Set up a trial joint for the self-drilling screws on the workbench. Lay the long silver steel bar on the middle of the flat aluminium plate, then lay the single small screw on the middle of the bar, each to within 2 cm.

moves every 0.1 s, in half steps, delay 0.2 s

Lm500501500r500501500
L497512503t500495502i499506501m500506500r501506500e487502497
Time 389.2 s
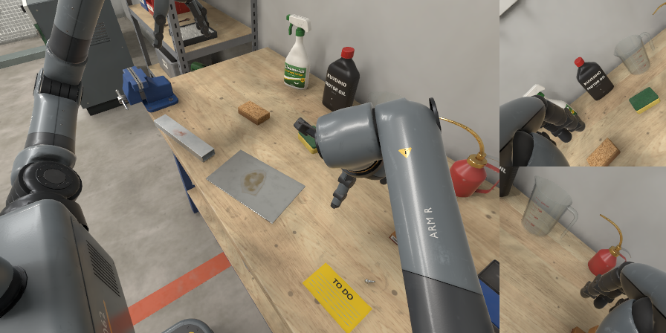C546 R546606338499600500585501553096t517487622i529606624m506607625r482607621e528580238 L456562420500600500415500447096t517513622i529394623m506393625r482393621e379584401

L490532508500498500500t500489502i499511501m500512500r501512500e465514491
L481558514500494500500i499511501m500512500r501512500e464538493
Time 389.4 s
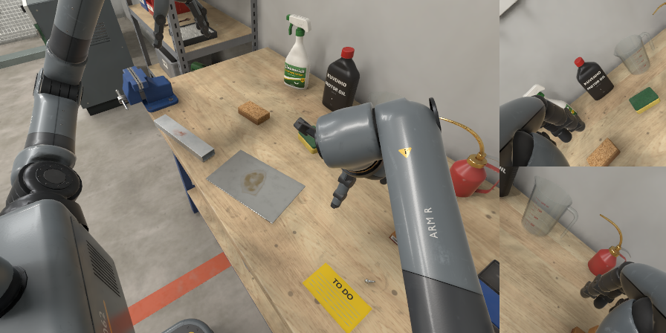C546 R546606338499600500585501553096t517487622i529606624m506607625r482607621e528580238 L456563420500600500415500447096t517512622i529395624m506395625r482395621e378584401

L474580522500492500500t500489500m500511500r501511500e462566494
L471592527500492500500t500497500i500505500m500505500r500505500e459576490
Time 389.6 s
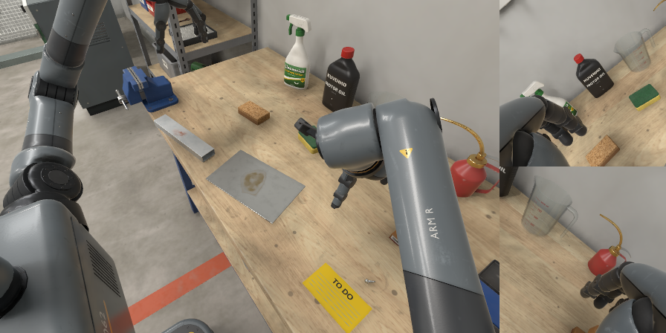C546 R546606338499600500585501553096t517487622i529606624m506607625r482607621e528580238 L454569421500600500416500445083t517504624i528404625m506403625r483404621e374588400

Re500500500 L469594527500492500500t500497500i500505500m500504500r500503500e455572483
L469594525500492502500t500498500i500501500m500501500e461572480
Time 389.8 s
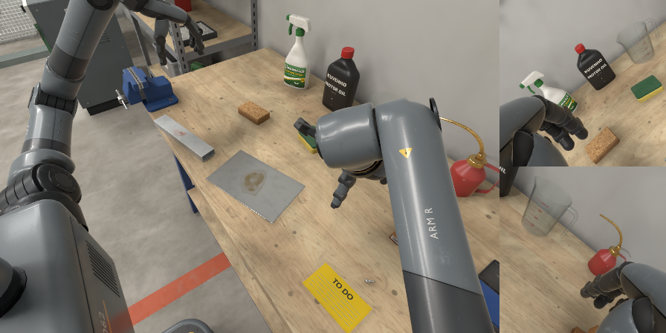C546 R546606338499600500585501553096t517487622i529606624m506607625r482607621e528580238 L451579424501600500418500442075t517499624i528407625m506408625r483409621e370596399

L468594523500492502500t500491501i500503501m500503500r500501500e466576477
L469594525500492502500t499500500i500501500m500501500
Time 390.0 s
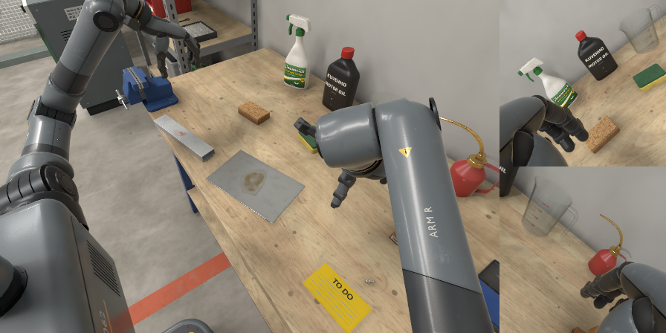C546 R546606338499600500585501553096t517487622i529606624m506607625r482607621e528580238 L447589427501600500420500440073t517499624i528409625m506409625r483409621e365604397

L469594525500492500500t500496500i500505500m500502500
L471596525498492500500t500502499i500499499m500499500
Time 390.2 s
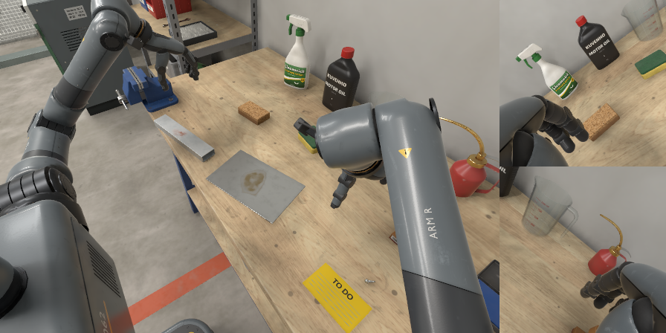C546 R546606338499600500585501553096t517487622i529606624m506607625r482607621e528580238 L444600430500600500422500438067t517494624i527410625m506411625r483409621e362613394

L473596524500492502500t500498500i500499500m500501500
L476596522500492502500t500502500m500499500
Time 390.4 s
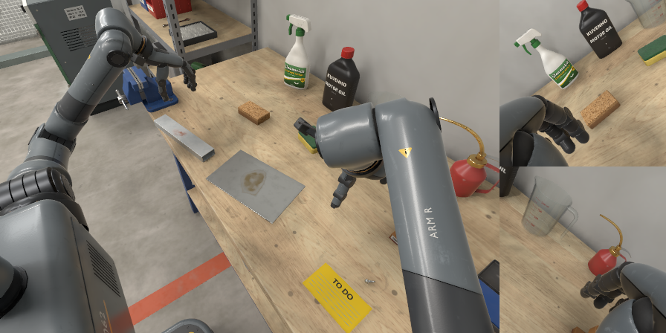C546 R546606338499600500585501553096t517487622i529606624m506607625r482607621e528580238 L440610432501600500424500435066t517495624i527412625m506411625r484410621e359621390

L479598517500492500500
L485592514500494500500
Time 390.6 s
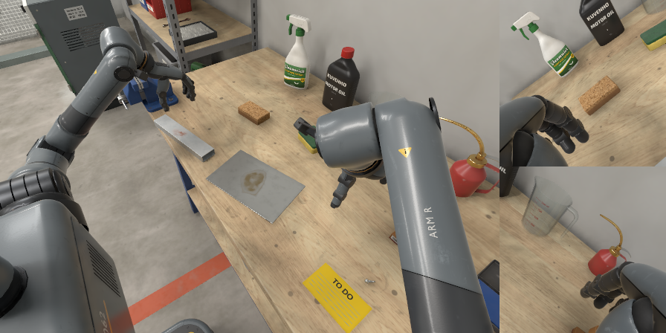C546 R546606338499600500585501553096t517487622i529606624m506607625r482607621e528580238 L437621435500600500426500433068t517495624i527410625m506411625r484410621e356627386

L490580508500494500500
L497562503500494500500
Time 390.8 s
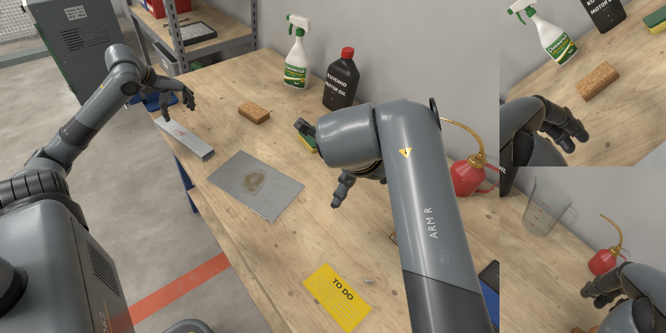C546 R546606338499600500585501553096t517487622i529606624m506607625r482607621e528580238 L435631436500600500428500431069t517496624i527410625m506410625r484410621e354632381

L500544500
L500524500
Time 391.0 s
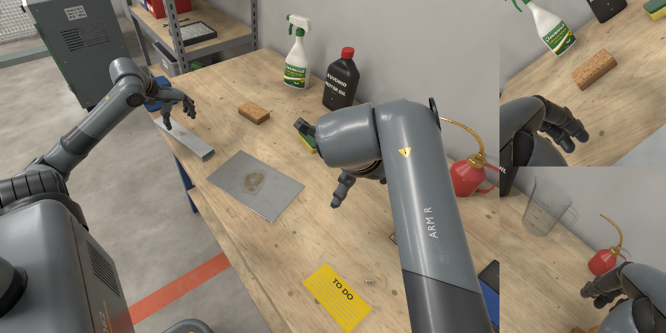C546 R546606338499600500585501553096t517487622i529606624m506607625r482607621e528580238 L435638437500600500429500429069t517496624i527410625m506410625r484410621e352635377

L500508500
hold
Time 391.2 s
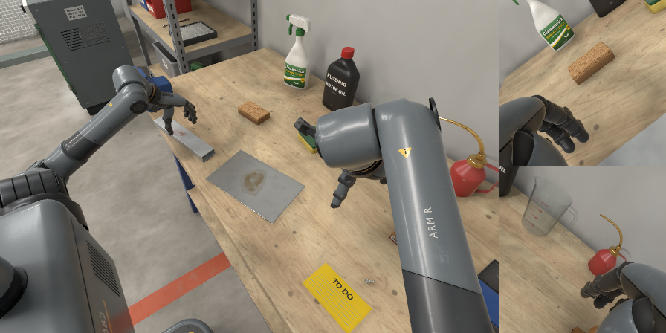C546 R546606338499600500585501553096t517487622i529606624m506607625r482607621e528580238 L435641437500600500429500429069t517496624i527410625m506410625r484410621e352636376

hold
L498514498500498500500
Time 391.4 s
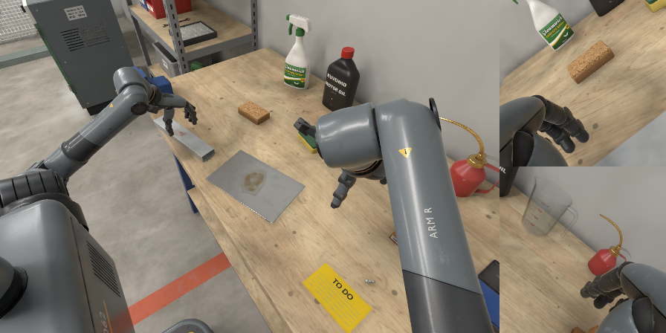C546 R546606338499600500585501553096t517487622i529606624m506607625r482607621e528580238 L435642437500600500429500429069t517496624i527410625m506410625r484410621e352636376

L493528497e488504484
L495536497
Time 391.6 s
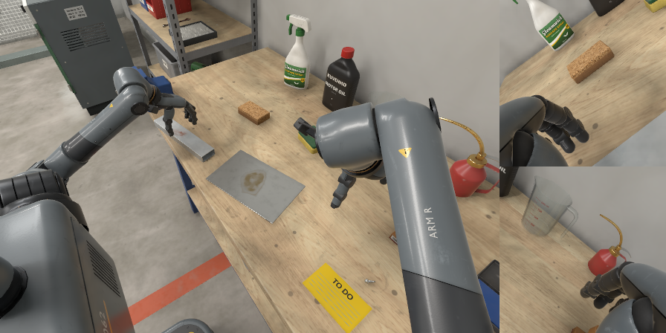C546 R546606338499600500585501553096t517487622i529606624m506607625r482607621e528580238 L435643437500600500430500429069t517496624i527410625m506410625r484410621e352637375

L498534500
L500528500
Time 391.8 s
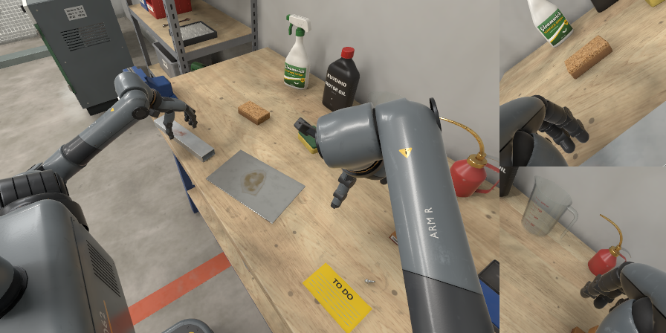C546 R546606338499600500585501553096t517487622i529606624m506607625r482607621e528580238 L434647436500600500430500429069t517496624i527410625m506410625r484410621e350637373

L500520500
L500510500
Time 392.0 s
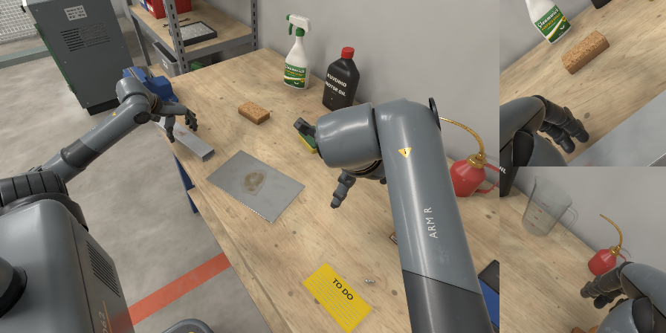C546 R546606338499600500585501553096t517487622i529606624m506607625r482607621e528580238 L434650436500600500430500429069t517496624i527410625m506410625r484410621e350638372

hold
hold
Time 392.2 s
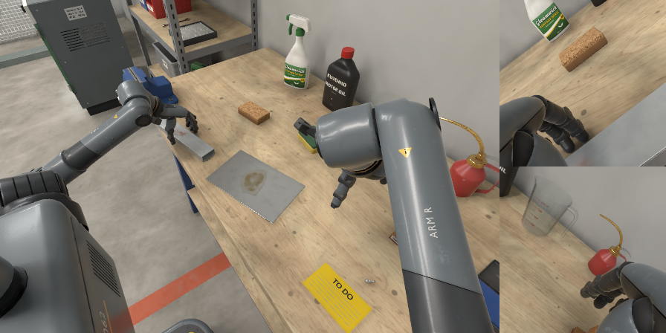C546 R546606338499600500585501553096t517487622i529606624m506607625r482607621e528580238 L434651436500600500430500429069t517496624i527410625m506410625r484410621e350639372

Lt500499500i500501500m500503500r500503500
Lt500494500i499507500m500508500r501508500
Lt500490500i499510500m500512500r501512500
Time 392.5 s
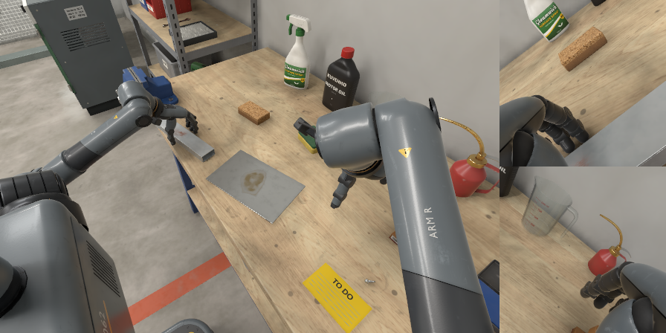C546 R546606338499600500585501553096t517487622i529606624m506607625r482607621e528580238 L434651436500600500430500429069t517496624i527410625m506410625r484410621e350639372

Lt500490500i499510500m500512500r501512500
Lt500491500i499510500m500505500r500505500
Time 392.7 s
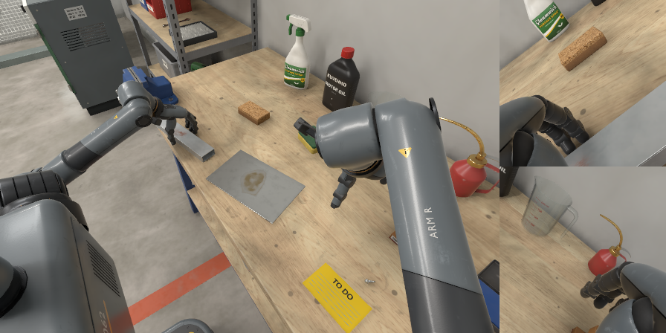C546 R546606338499600500585501553096t517487622i529606624m506607625r482607621e528580238 L434651436500600500430500429058t517492624i527416625m506417625r484417621e350639372

Lt500498500i500505500r500505500
Lt500502500i500501500m500501500r500501500
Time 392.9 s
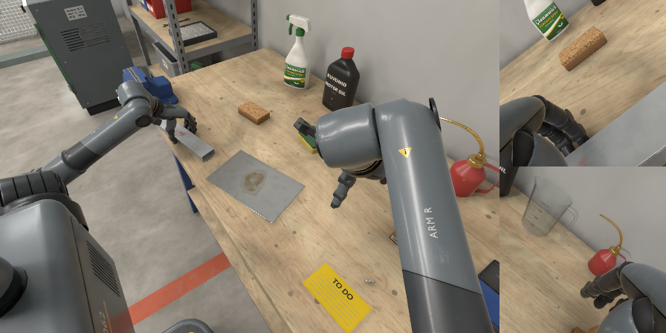C546 R546606338499600500585501553096t517487622i529606624m506607625r482607621e528580238 L434651436500600500430500429049t517488624i526421625m506422625r485422621e350639372

Lt501490499i500506499m500504499r500502500
Lt502478496i499512497m500508498r500503499
Lt502470493i499516496m500509497r500504499
Lt502472494i499515497m500509498r500505499
Lt502471494i499517497m500511498
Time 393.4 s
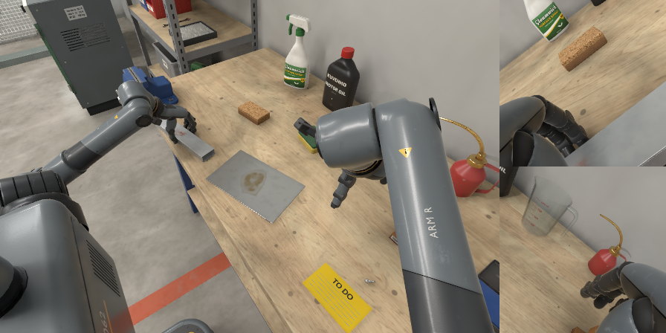C546 R546606338499600500585501553096t517487622i529606624m506607625r482607621e528580238 L434651436500600500430500429046t517487624i526424625m506423625r485423621e350639372

Lt502473494i499516497r500504500
Lt502475495i499515497m500510498
Lt502477496i499514498m500509498
Lt502478496i499513498
Lt501480496i499512498m500508498
Lt501481497
L498498498i499511498
hold
Lm500508499
hold
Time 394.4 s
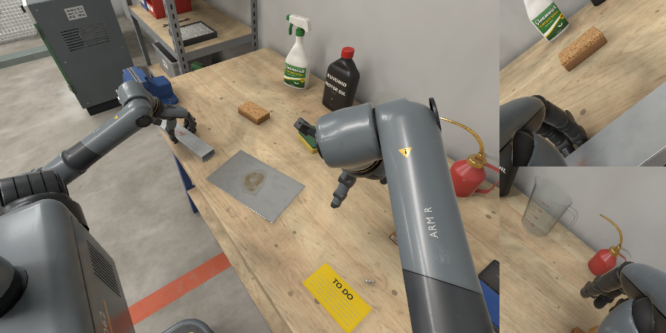C546 R546606338499600500585501553096t517487622i529606624m506607625r482607621e528580238 L434651436500600500430500429046t517487624i526424625m506423624r485423621e349639371

hold
L500482498
L501464496
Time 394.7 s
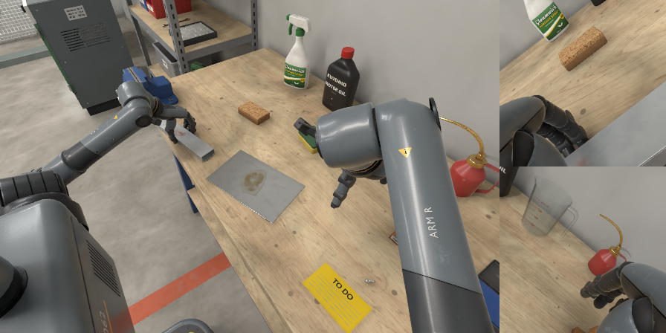C546 R546606338499600500585501553096t517487622i529606624m506607625r482607621e528580238 L434651436500600500430500429046t517487624i526424625m506424625r485423621e349639371

L514448489
L529438473500498502500
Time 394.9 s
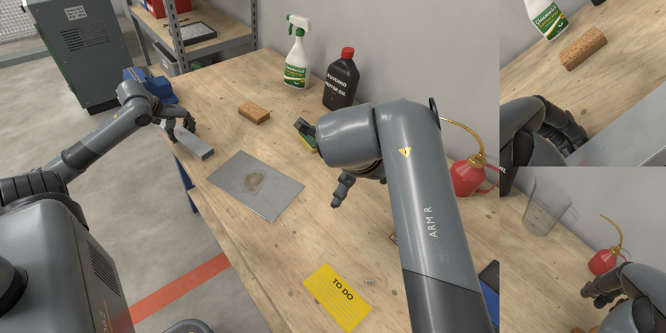C546 R546606338499600500585501553096t517487622i529606624m506607625r482607621e528580238 L434649436500600500430500429046t517487624i526424625m506424625r485423621e350638372

L551446454
L569464440502498500500
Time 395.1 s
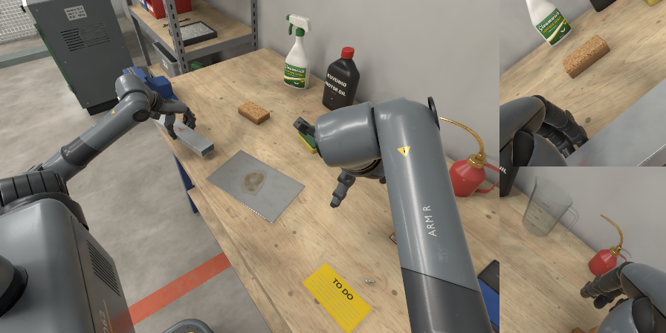C546 R545606338499600500585501553096t517487622i529606624m506607625r482607621e528580238 L437643434500600500431499428046t517487624i526424625m506424625r485423621e351636376

L577482432502496500500
L579490430
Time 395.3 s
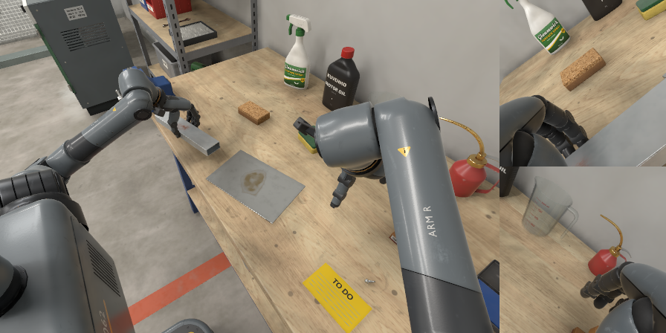C546 R546606338499600500585501553096t517487622i529606624m506607625r482607621e528580238 L444639428500600500431500428046t517487624i526424625m506424625r485423621e354634380

L579494430498498500500
L581496429498498498500t501482498i499510499m500507498
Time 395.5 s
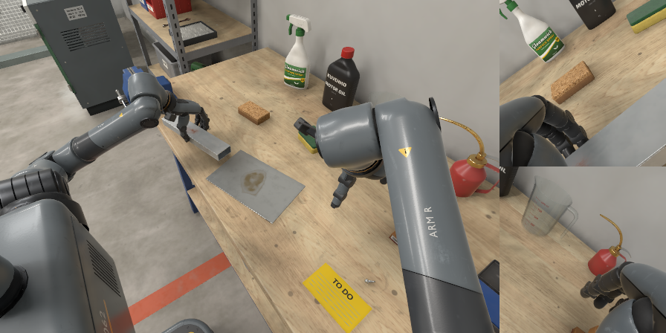C546 R546606338499600500585501553096t517487622i529606624m506607625r482607621e528580238 L453638420499600501432500427046t517487624i526424625m506424625r485423621e358632384

L579496432500498498500
L579496430500498498500
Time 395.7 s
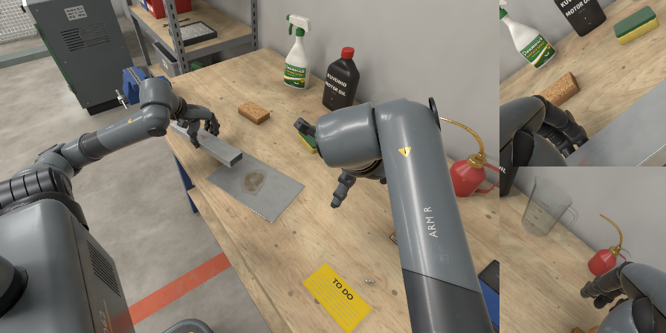C546 R546606338499600500585501553096t517487622i529606624m506607625r482607621e528580238 L462638413499600500433499426046t517487624i526424625m506424625r485423621e364629389

L579494430500498500500
L579496432500498500500
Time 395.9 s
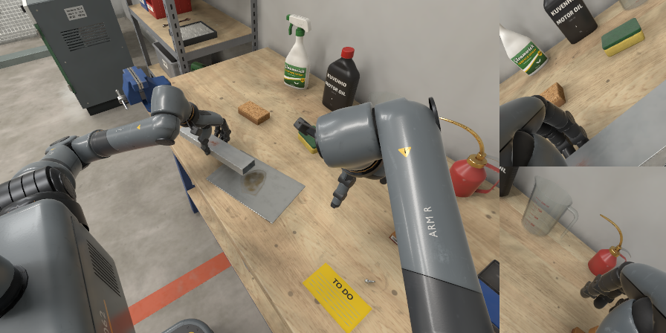C546 R546606338499600500585501553096t517487622i529606624m506607625r482607621e528580238 L471638405499600500433500425047t517488624i526424625m506424625r485424621e371627394

L579500432500498498500i500509498m500506498
L577506432500498498500
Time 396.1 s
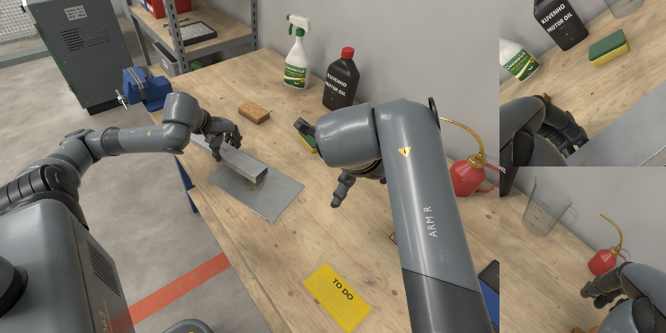C546 R546606338499600500585501553096t517487622i529606624m506607625r482607621e528580238 L479638398499600500434499425047t517488624i526424625m506424625r485424621e381625398

L563518443500498498500t502482497
L546530459500498498500
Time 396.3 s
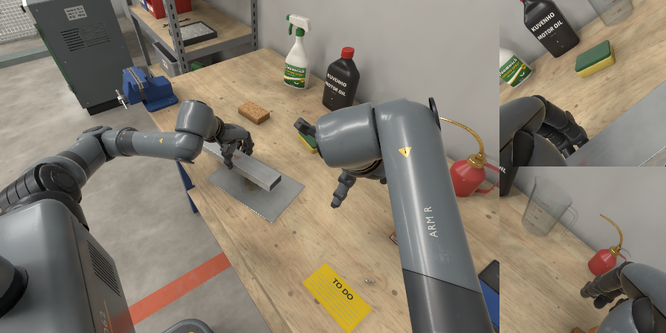C546 R546606338499600500585501553096t517487622i529606624m506607625r482607621e528580238 L488640391499600500435500424047t517488624i526424625m506424625r485424621e392626399

L524532478t502480497
L507526492
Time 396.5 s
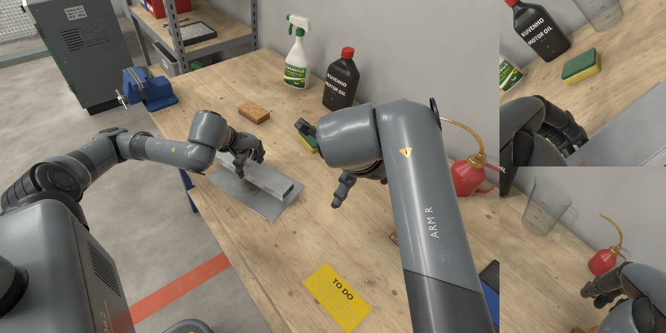C546 R546606338499600500585501553096t517487622i529606624m506607625r482607621e528580238 L494643386499600500436500423047t517487624i526424625m506424625r485424621e399628398

L498514498t500479497i499510498m500507498
hold
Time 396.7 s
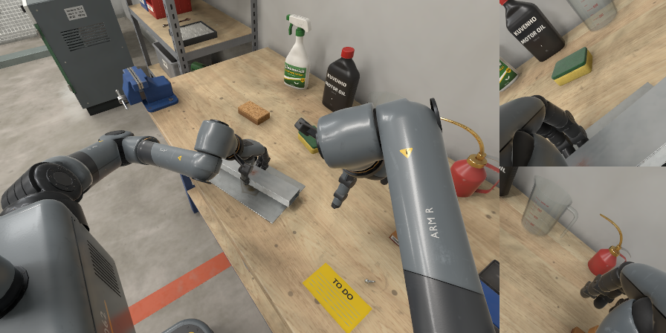C546 R546606338499600500585501553096t517487622i529606624m506607625r482607621e528580238 L495647385500600500436500423047t518487624i526424625m506424625r485424621e399629397

hold
hold
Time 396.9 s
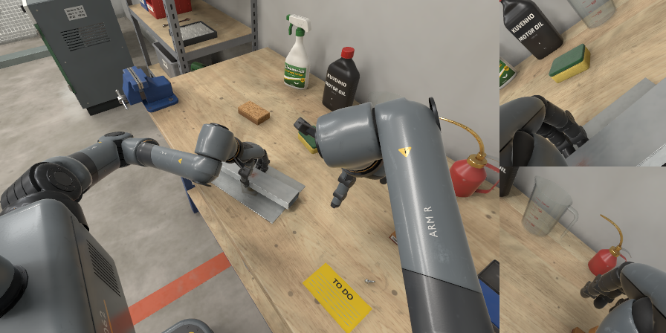C546 R546606338499600500585501553096t517487622i529606624m506607625r482607621e528580238 L495648385500600500436500423046t517487624i526424625m506424625r485424621e398630397

L502496500
L506500499
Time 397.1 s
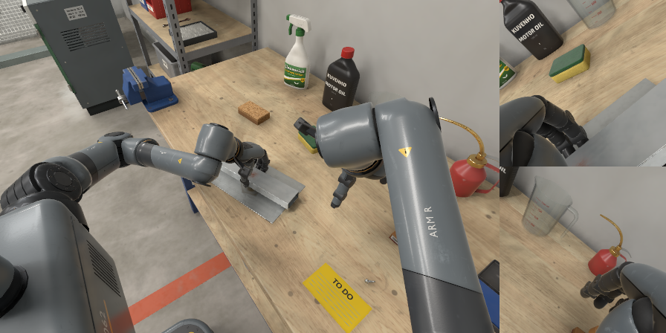C546 R546606338499600500585501553096t517487622i529606624m506607625r482607621e528580238 L495648385500600500436500423046t517487624i526424625m506424625r485424621e398630397

L506502499
L502504500
